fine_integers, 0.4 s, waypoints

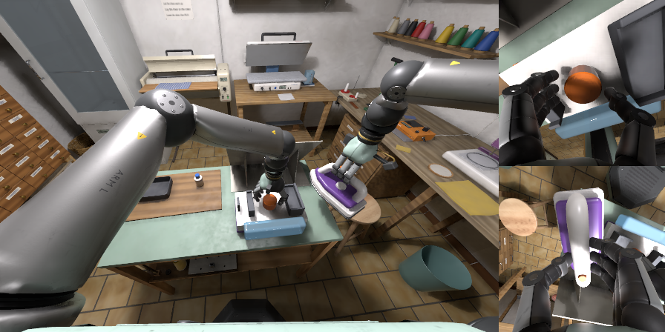R 516 -340 278, 0 0 -100, -51 86 0, 22, tips 0 -21 145, 23 18 146, 0 18 146, -23 18 146. L 525 -91 118, 0 1 -100, -42 -91 0, 71, tips 0 45 145, 23 -43 147, 0 -44 147, -23 -43 147. Base. Camera 138 -4 706, 70 0 -71, -1 -100 0
51590,-34033,27756,8290,-30287,-44,2179,0,-2134,14471,2303,1815,14631,0,1815,14629,-2303,1816,14628,52474,-9138,11775,-30619,6783,40,7066,0,4476,14484,2303,-4274,14660,0,-4360,14686,-2303,-4336,14678,0,0,0

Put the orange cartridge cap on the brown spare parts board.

51534,-33995,28134,8295,-30293,-27,669,0,927,12976,2303,165,13994,0,169,13998,-2303,170,13994,52471,-9155,10369,-28058,14076,73,6986,0,4431,14483,2303,-4338,14707,0,-4324,14685,-2303,-4309,14676,-1,7,3
